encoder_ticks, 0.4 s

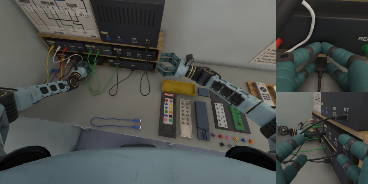R joints 30 53 -52 91 -12 39 156, 534 -114 993, 41 91 3, 91 -41 0, 49, tips 19 -33 131, 19 33 131, -19 33 131, -19 -33 131. L joints 57 48 -102 63 -60 -27 -116, 668 363 827, 95 -5 -32, -5 -100 0, 0, tips 19 4 131, 19 -7 131, -19 -17 131, -19 14 130. Torso joints 732. Base. Head 0 60. Camera 119 0 1414, 49 0 -87, 0 -100 0
2390,2650,1458,3083,1907,2488,3826,49,19,-33,131,19,33,131,-19,33,131,-19,-33,131,2698,2594,886,2763,1362,1735,727,0,19,4,131,19,-7,131,-19,-17,131,-19,14,130,732,0,0,2048,2049,2734

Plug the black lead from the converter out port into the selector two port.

2390,2650,1458,3084,1907,2488,3826,49,19,-33,131,19,32,131,-19,32,131,-19,-32,131,2700,2613,885,2796,1382,1728,702,0,19,-18,116,19,25,107,-19,19,109,-19,-19,110,731,0,0,2048,2048,2734
